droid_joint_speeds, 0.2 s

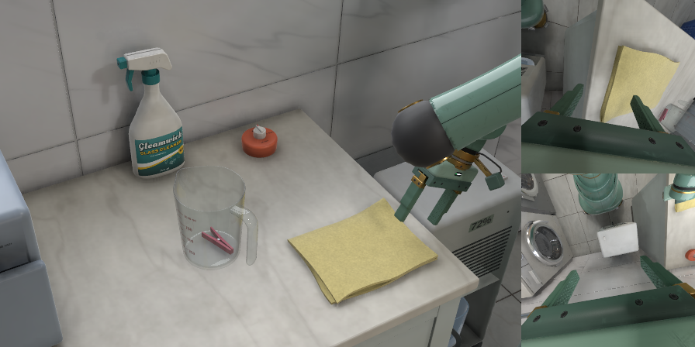R joints 123 12 -99 100 -93 100 -127, 377 6 1205, 0 0 -100, 0 100 0, 110. L joints 35 61 -82 121 71 -118 109, 257 362 835, -1 47 -88, 0 88 47, 85. Torso joints 409. Camera -478 1116 1750, 67 -39 -63, -49 -87 1

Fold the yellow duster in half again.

[0.00, 0.00, 0.00, 0.00, 0.00, 0.00, 0.00, 0.00, -0.11, -0.14, -0.04, -0.28, -0.28, 0.26, -0.15, 0.23, 0.000]
